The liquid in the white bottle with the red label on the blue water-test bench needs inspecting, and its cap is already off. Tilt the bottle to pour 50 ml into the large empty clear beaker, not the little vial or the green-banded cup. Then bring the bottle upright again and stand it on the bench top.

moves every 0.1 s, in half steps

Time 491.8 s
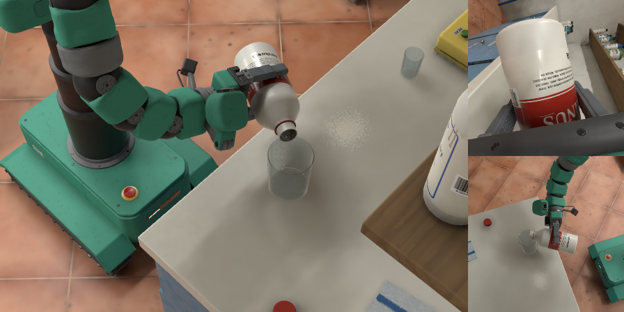C557 R518758459586523546517403517079e442689449

hold
hold
hold
hold
hold
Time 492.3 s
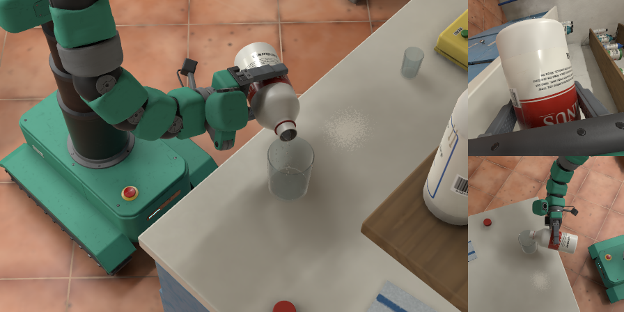C557 R518758459586523546517403517079e442689449

hold
hold
hold
hold
hold
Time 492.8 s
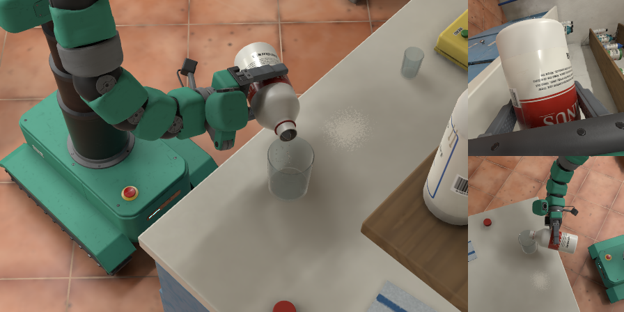C557 R518758459586523546517403517079e442689449

hold
hold
hold
hold
hold
